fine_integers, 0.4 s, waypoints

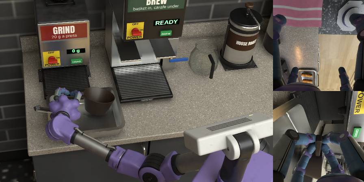R 832 -348 124, 48 -83 -29, -60 -55 59, 17, tips 0 -19 175, 17 3 174, 2 18 175, -18 -3 175. L 444 406 253, 0 0 -100, 0 -100 0, 195, tips 0 110 179, 110 0 179, 0 -110 179, -110 0 179. Camera -92 760 1498, 35 -65 -68, -85 -52 6
83174,-34797,12440,19534,-3856,9646,1741,0,-1934,17532,1731,350,17427,171,1767,17490,-1831,-287,17470,44404,40553,25278,31414,-5,8,19540,0,10977,17882,10987,1,17877,0,-10987,17877,-10985,0,17877

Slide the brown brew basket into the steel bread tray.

83112,-34736,10885,19521,-3819,9618,276,300,266,16032,-646,-1788,15722,-1697,-1045,15380,683,1810,15662,44402,40556,25278,31414,-5,7,19540,0,10979,17881,10987,1,17877,0,-10987,17877,-10987,0,17877
